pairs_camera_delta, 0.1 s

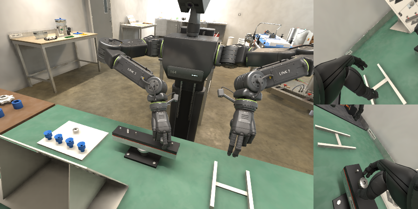R 24 136 631, -5 87 50, 23 49 -84, 40, tips 12 13 104, 20 65 105, 6 66 105, -8 34 55, -18 33 50. L 239 127 539, -5 87 50, 32 -46 83, 66, tips 12 0 105, 20 -78 106, 5 -79 105, -8 -34 55, -18 -33 50. Base. Camera 537, 5 -86 -50

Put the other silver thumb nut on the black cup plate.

R: position x=+0 y=-2 z=+2 rotation rx=+0.0 ry=+0.1 rz=+0.0 grip=+1 thumb thumb_x=+0 thumb_y=+0 thumb_z=+0 index index_x=+0 index_y=+0 index_z=+0 middle middle_x=+0 middle_y=+0 middle_z=+0 ring ring_x=+0 ring_y=+0 ring_z=-1 little little_x=+0 little_y=+0 little_z=-1 | L: position x=+0 y=+0 z=+0 rotation rx=+0.0 ry=+0.0 rz=-0.1 grip=-1 thumb thumb_x=+0 thumb_y=+0 thumb_z=+0 index index_x=+0 index_y=+0 index_z=+0 middle middle_x=+0 middle_y=-1 middle_z=+0 ring ring_x=+0 ring_y=+0 ring_z=+0 little little_x=+0 little_y=-1 little_z=-1 | base forward=+0 left=+0 turn_left=+0.0
